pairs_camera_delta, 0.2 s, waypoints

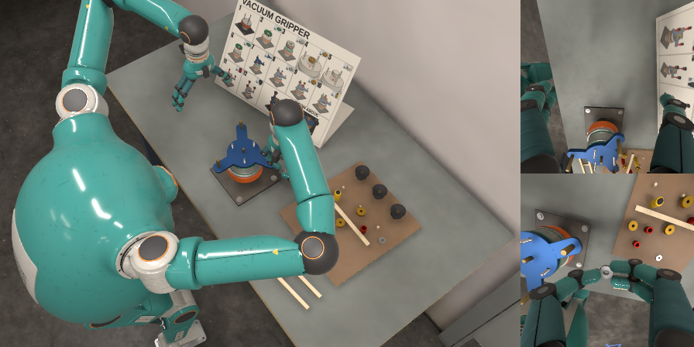R 59 -5 1299, 1 52 86, 80 50 -31, 11, tips 0 -17 130, 12 11 131, -12 12 130. L -163 -229 1439, -1 51 86, 82 -49 30, 126, tips 0 84 140, 12 -83 141, -12 -83 141. Base. Camera 1284, 0 -51 -86

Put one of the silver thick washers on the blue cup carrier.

R: position x=-20 y=-30 z=+8 rotation rx=+0.0 ry=-1.8 rz=-3.0 grip=-11 thumb thumb_x=+0 thumb_y=+4 thumb_z=-2 index index_x=+0 index_y=-3 index_z=-2 middle middle_x=+0 middle_y=-2 middle_z=-1 | L: position x=+0 y=+0 z=+0 rotation rx=+0.0 ry=+0.1 rz=+0.0 thumb thumb_x=+0 thumb_y=+1 thumb_z=+0 index index_x=+0 index_y=+1 index_z=+0 middle middle_x=+0 middle_y=+0 middle_z=+0 | base forward=+0 left=+0 turn_left=+0.0
